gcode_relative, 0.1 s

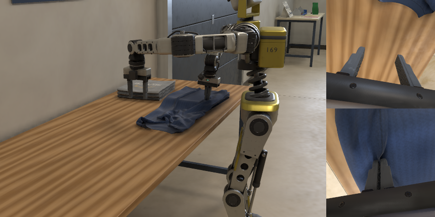R 246 -246 857, 8 -1 -100, 97 -22 8, 3. L 491 256 993, 0 0 -100, -97 23 0, 60. Base. Camera 3 1942 1457, 21 -93 -29, -98 -22 -1

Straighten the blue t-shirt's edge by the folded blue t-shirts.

T1 G91 G1 X-0.8 Y-0.3 Z0.0 A0.0 B0.0 C0.0 S6.7
